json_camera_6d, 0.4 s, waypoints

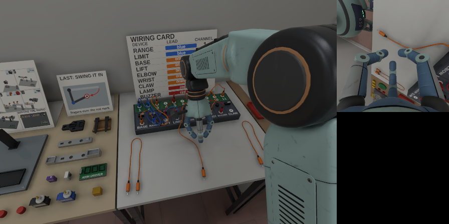R 116 88 598, 14 91 38, 9 -40 91, 26, tips 0 -21 147, 19 11 147, -18 10 147. Base. Camera 598, 0 -70 -72
{"arm": {"position": [0.116, 0.088, 0.598], "rotation": [-0.985, 0.096, 0.142, 0.093, -0.397, 0.913], "gripper": 0.026, "thumb": [0.000, -0.021, 0.147], "index": [0.019, 0.011, 0.147], "middle": [-0.018, 0.010, 0.147]}, "base": [0.000, 0.000, 0.000]}

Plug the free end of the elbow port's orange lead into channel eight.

{"arm": {"position": [0.134, 0.171, 0.605], "rotation": [-0.999, -0.024, 0.030, 0.031, -0.045, 0.999], "gripper": 0.026, "thumb": [0.000, -0.019, 0.146], "index": [0.017, 0.010, 0.146], "middle": [-0.017, 0.009, 0.146]}, "base": [0.000, 0.000, 0.000]}
